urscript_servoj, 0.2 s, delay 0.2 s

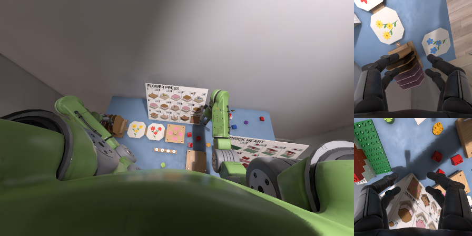R joints -3 -11 37 75 135 133 -9, 446 -160 905, -6 6 -100, -80 59 9, 57, tips 18 -37 147, 18 37 146, -18 37 146, -18 -37 147. L joints 53 -28 64 75 58 -146 -21, 290 474 991, -1 0 -100, -89 45 0, 58, tips 19 37 146, 18 -37 147, -18 -37 147, -18 37 146. Torso joints 842. Base. Camera 92 8 1666, 41 4 -91, 11 -99 0
servoj([-0.0580, -0.1900, 0.6502, 1.3175, 2.3496, 2.3249, -0.1534]) # right
rq_move(139) # right
set_thumb([0.018, -0.037, 0.147]) # right
set_index([0.018, 0.037, 0.146]) # right
set_middle([-0.018, 0.037, 0.146]) # right
set_ring([-0.018, -0.037, 0.147]) # right
servoj([0.9201, -0.4893, 1.1241, 1.3088, 1.0135, -2.5415, -0.3695]) # left
rq_move(138) # left
set_thumb([0.019, 0.037, 0.146]) # left
set_index([0.018, -0.037, 0.147]) # left
set_middle([-0.018, -0.037, 0.147]) # left
set_ring([-0.018, 0.037, 0.146]) # left
set_torso([0.842])
set_base([0.000, 0.000, 0.0000])

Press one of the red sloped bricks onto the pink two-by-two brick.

servoj([-0.2667, -0.3331, 0.5268, 1.5042, 2.4990, 2.2105, 0.2776]) # right
servoj([0.9178, -0.4866, 1.1223, 1.3069, 1.0123, -2.5396, -0.3687]) # left
rq_move(139) # left
set_base([0.000, 0.000, -0.0002])
